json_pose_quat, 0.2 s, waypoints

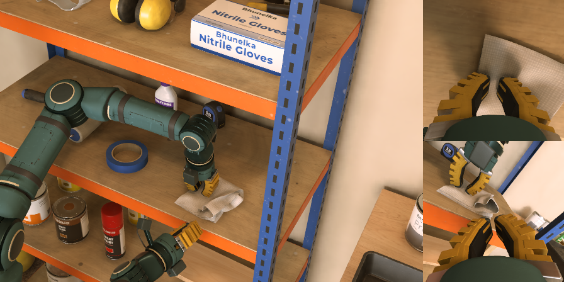R 408 446 978, 19 98 1, 69 -14 71, 6. L 354 596 965, 0 14 -99, 100 -1 0, 14. Camera 859 -380 2006, -35 70 -63, 88 47 4
{"right": {"position": [0.408, 0.446, 0.978], "rotation": [0.207, -0.332, -0.621, -0.679], "gripper": 0.006}, "left": {"position": [0.354, 0.596, 0.965], "rotation": [0.049, -0.710, -0.701, -0.051], "gripper": 0.014}}

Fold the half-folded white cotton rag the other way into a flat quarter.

{"right": {"position": [0.401, 0.447, 0.982], "rotation": [0.260, -0.387, -0.605, -0.645], "gripper": 0.007}, "left": {"position": [0.353, 0.597, 0.961], "rotation": [0.049, -0.711, -0.700, -0.051], "gripper": 0.012}}
